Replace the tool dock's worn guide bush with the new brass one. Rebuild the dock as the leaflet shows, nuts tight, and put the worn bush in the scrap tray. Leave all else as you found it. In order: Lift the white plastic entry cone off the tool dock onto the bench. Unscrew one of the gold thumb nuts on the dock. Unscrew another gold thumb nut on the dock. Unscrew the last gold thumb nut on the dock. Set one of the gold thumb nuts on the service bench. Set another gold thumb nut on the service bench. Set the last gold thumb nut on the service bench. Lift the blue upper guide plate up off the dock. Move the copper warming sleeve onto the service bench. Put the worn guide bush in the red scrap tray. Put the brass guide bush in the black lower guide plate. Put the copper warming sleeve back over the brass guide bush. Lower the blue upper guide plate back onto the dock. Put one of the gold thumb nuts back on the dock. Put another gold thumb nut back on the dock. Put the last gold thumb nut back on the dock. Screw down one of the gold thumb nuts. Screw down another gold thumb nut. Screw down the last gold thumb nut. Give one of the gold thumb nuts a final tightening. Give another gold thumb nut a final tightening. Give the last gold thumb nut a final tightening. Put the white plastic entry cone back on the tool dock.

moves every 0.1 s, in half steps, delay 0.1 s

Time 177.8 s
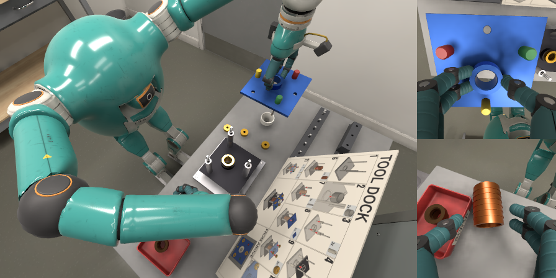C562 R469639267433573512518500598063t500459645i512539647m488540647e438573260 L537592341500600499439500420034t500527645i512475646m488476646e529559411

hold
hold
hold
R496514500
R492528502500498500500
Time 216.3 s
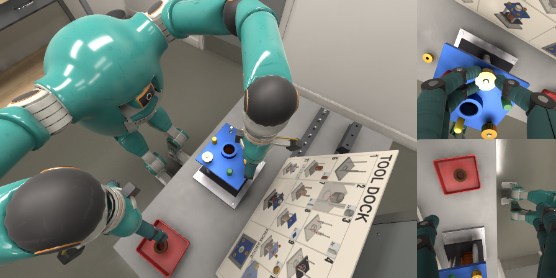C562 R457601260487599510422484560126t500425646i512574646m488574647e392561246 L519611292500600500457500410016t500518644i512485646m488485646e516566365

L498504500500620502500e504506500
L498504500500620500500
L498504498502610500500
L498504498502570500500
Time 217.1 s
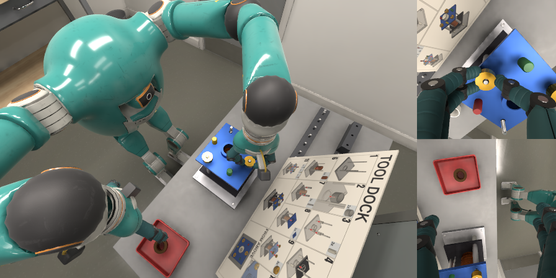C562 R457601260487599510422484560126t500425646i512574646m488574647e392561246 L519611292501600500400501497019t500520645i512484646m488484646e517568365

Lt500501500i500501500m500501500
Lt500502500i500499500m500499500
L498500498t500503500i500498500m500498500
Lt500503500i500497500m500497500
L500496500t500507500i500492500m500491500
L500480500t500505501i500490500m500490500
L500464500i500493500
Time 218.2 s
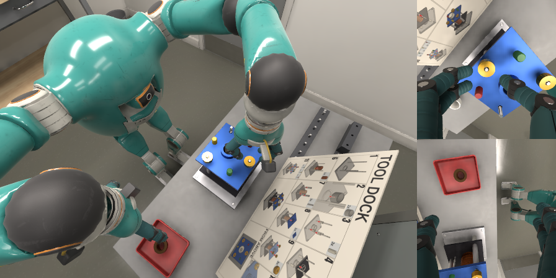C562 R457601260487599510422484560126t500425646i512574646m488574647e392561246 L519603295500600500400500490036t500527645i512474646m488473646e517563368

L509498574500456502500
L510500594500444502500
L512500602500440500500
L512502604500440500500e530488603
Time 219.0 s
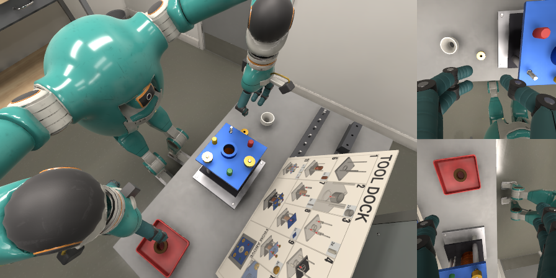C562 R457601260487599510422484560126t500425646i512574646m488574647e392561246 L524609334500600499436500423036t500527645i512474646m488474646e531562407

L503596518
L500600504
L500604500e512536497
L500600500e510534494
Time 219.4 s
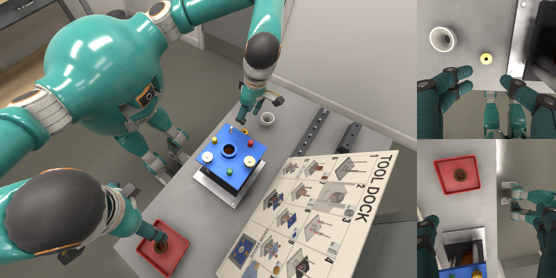C562 R457601260487599510422484560126t500425646i512574646m488574647e392561246 L524631336500600500439500421036t500527645i512474646m488474646e534571410

L500578500e508528496
L500554500
L500528500
hold
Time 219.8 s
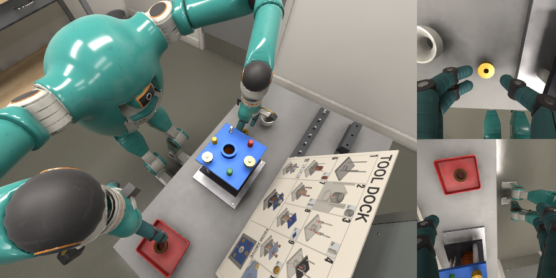C562 R457601260487599510422484560126t500425646i512574646m488574647e392561246 L524644336500600500439500421036t500527645i512474646m488474646e535576409

hold
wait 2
L500514500
L500530500
L500536500
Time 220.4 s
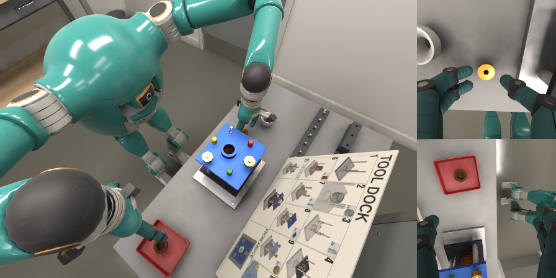C562 R457601260487599510422484560126t500425646i512574646m488574647e392561246 L524646336500600500439500421036t500527645i512474646m488474646e536577409

L498532500
L500518500
L500506500
hold
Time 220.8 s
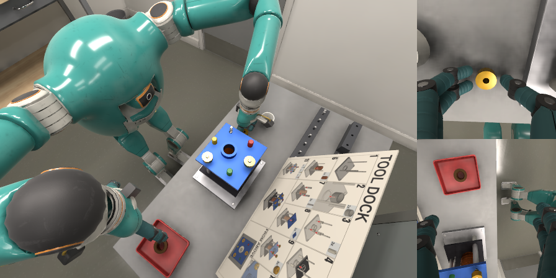C562 R457601260487599510422484560126t500425646i512574646m488574647e392561246 L524651336500600500439500421036t500527645i512474646m488474646e536580408

hold
Lt500495500i500504500m500505500
hold
Lt500495500i500504500m500505500
Lt500495500i500504500m500505500
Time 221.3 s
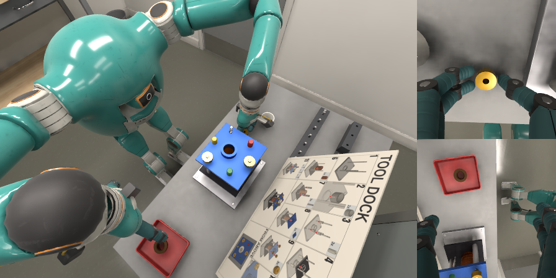C562 R457601260487599510422484560126t500425646i512574646m488574647e392561246 L524651336500600500439500421028t500523645i512477646m488478646e536580408

Lt500495500i500504500m500505500
Lt500495500i500504500m500505500
Lt500495500i500504500m500505500
Lt500501500i500504500m500499500
Lt500496499i500502500m500503499
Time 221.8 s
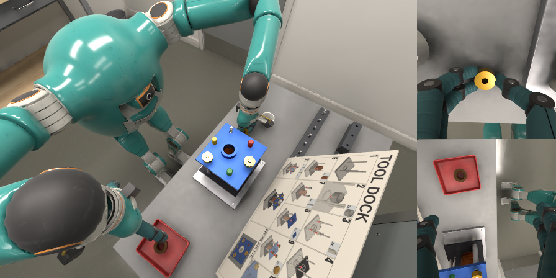C562 R457601260487599510422484560126t500425646i512574646m488574647e392561246 L524651336500600500439500421020t500519646i512481647m488482647e536580408

Lt500486494i500509497m500511496
Lt500477489i500515494m500518493
Lt500482492i500513495m500514495
L500486500i500514495m500514495
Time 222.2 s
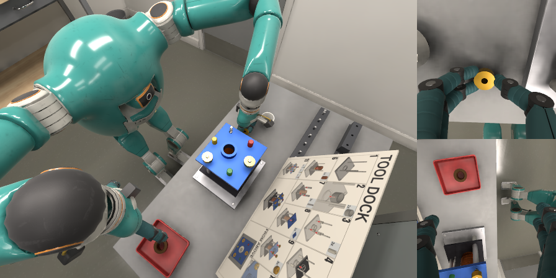C562 R457601260487599510422484560126t500425646i512574646m488574647e392561246 L524651336500600500439500421016t500516645i512482646m488483646e536580408

L500464500
L500434500
L500406500t500483492i500515494m500516494
L500390500t500480491i500517493m500517493e486450505
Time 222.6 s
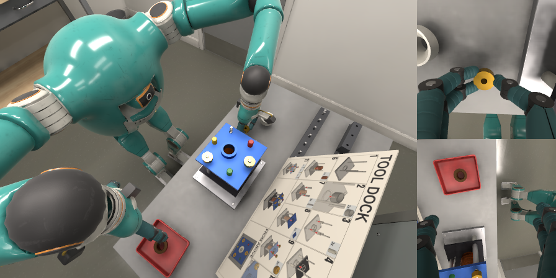C562 R457601260487599510422484560126t500425646i512574646m488574647e392561246 L524641336500600500439500421016t500516645i512482646m488483646e535574410

L500388500t500478489i500518492m500519492e484448501
L500388498502498500500t500477489i500519492m500520492
L498390496502496500500
L485402483500480500500
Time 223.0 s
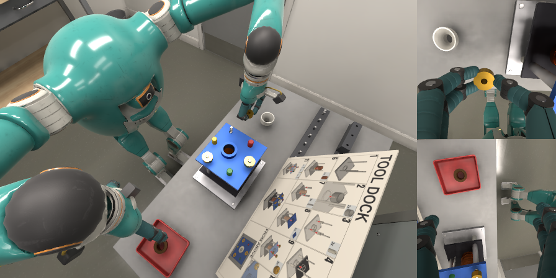C562 R457601260487599510422484560126t500425646i512574646m488574647e392561246 L524616336500600500440500420016t500516645i512483646m488484646e531564409

L464422461500452500500
L445450442500428500500e471456435
L431478429500410498500e465458425
L435496433500414498500e467470429
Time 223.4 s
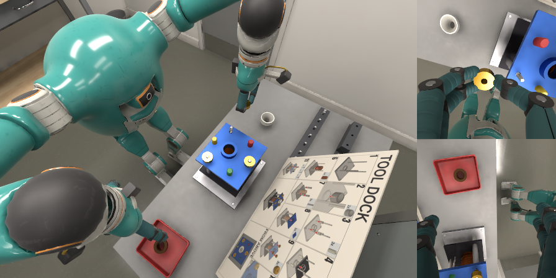C562 R457602260487599510422483560126t500425646i512574646m488574647e392561246 L515601326500600500477500403016t500516645i512483646m488484646e525555397

L450502448500432500500e474482447
L469508467500456500500e483490467
L485516485498478500500e493498484
L494516494498490500500
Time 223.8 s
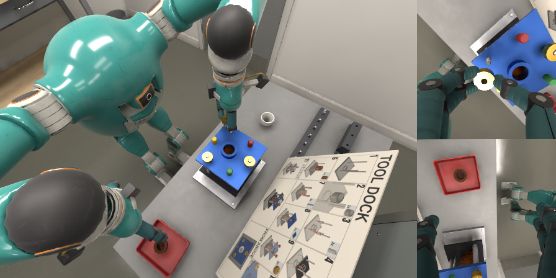C562 R457601260487599510422484560126t500425646i512574646m488574647e392561246 L505602316501600501521500402016t500516645i512483646m488484646e521552388

L498510498
hold
hold
hold
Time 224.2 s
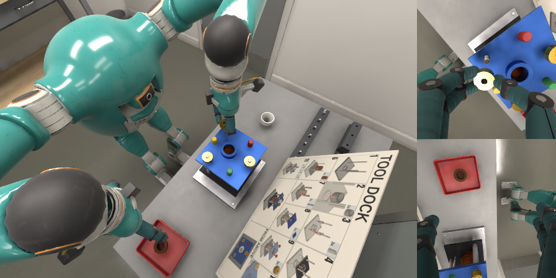C562 R457601260487599510422484560126t500425646i512574646m488574647e392561246 L505604316500600500524500403016t500516645i512483646m488484646e521553388

L512502503
L522506503
L522510503
L516512503
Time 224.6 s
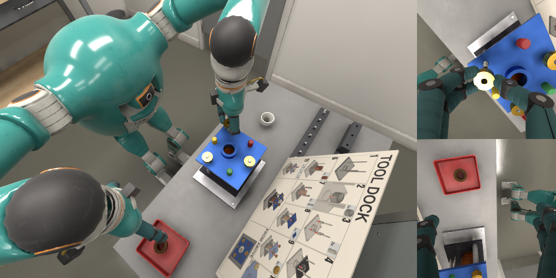C562 R457601260487599510422484560126t500425646i512574646m488574647e392561246 L508605316500600500524500403016t500516645i512483646m488484646e523554389

L508518502
L502524500
L500524500
L500520500
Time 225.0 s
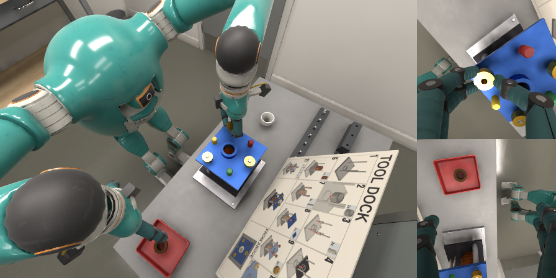C562 R457601260487599510422484560126t500425646i512574646m488574647e392561246 L509610316500600500524500403016t500516645i512483646m488484646e524556389

L500512500
hold
hold
L500502500500550500500
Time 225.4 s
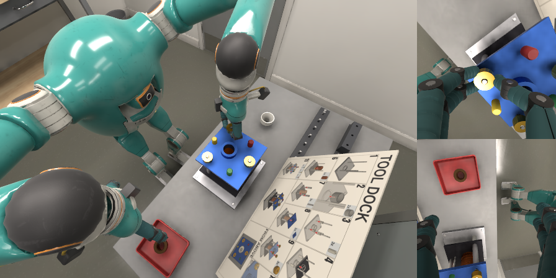C562 R457601260487599510422484560126t500425646i512574646m488574647e392561246 L509611316500600500524500403016t500516645i512483646m488484646e524557389

L498502500500600500500
L498502500500616500500e508516500
L498502500500616500500
L498502500500618500500
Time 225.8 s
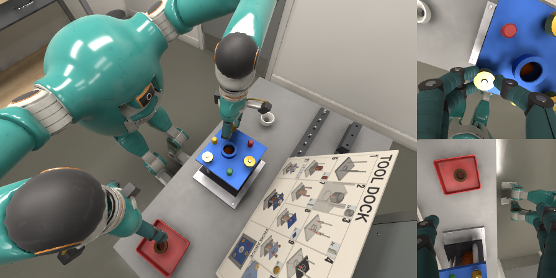C562 R457601260487599510422484560126t500425646i512574646m488574647e392561246 L509612317500600500446500416016t500516645i512483646m488484646e526560389

L498502502500618502500
L498502502500618502500e508518500
L498502500500610500500
L498502500500568500500
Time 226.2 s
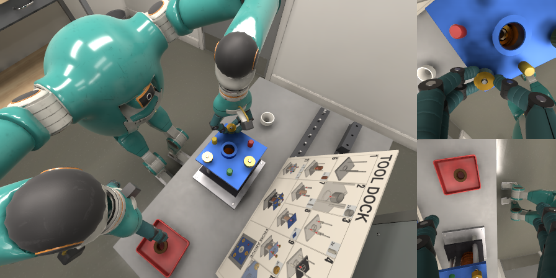C562 R457601260487599510422484560126t500425646i512574646m488574647e392561246 L509612317500600500401500487016t500516645i512483646m488484646e528565388

L500500500500524500500
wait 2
Lt500483493i500514495m500515495
Lt500494498i500505498m500505498
L498498498t500501500i500499500m500499500
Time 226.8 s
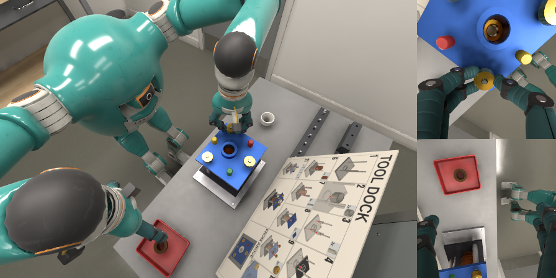C562 R457601260487599510422484560126t500425646i512574646m488574647e392561246 L509611317500600500400500497019t500518645i512481646m488482647e528565388

Lt500502500i500498500m500498500
Lt500503500i500497500m500497500
R502500502 L500494498t500504500i500497500m500497500
R515500513 L500478500t500507500i500493500m500492500
R533502529 L500464500500498500500t500507500m500492499
R554502550 L504462504500492500500i500497500m500494499
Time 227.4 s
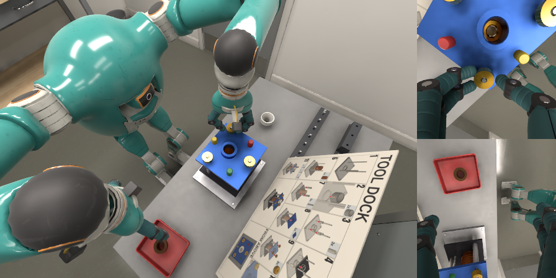C562 R459601262487599510422484560126t500425646i512574646m488574647e396560246 L508608317500600500400500497030t500523645i512476646m488477647e527563388

R571502565 L513470511500484500500m500498500
R577502571e581486529 L523482521500466500500m500501500
R579502571e584486534 L531492529500448500500
R577502571e584490538 L544498540500428500500m500501500
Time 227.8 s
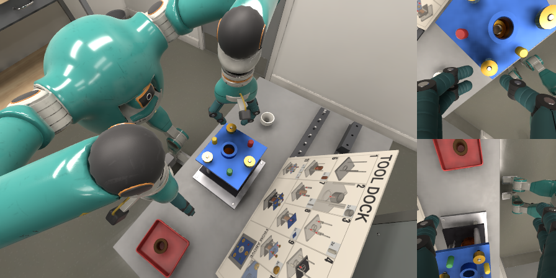C562 R474602276487599510422484560126t500425646i512574646m488574647e414558252 L512603320500600500403500477036t500527645i512474646m488473646e528561392

R577504571502500500500e582494545 L552500550500412500500
R577504571e580496551 L556502554500406500500e507492562
R577502571e578498557 L556500554500406500500e505492560
R575502571e577500563 L556498554500406500500e502494558
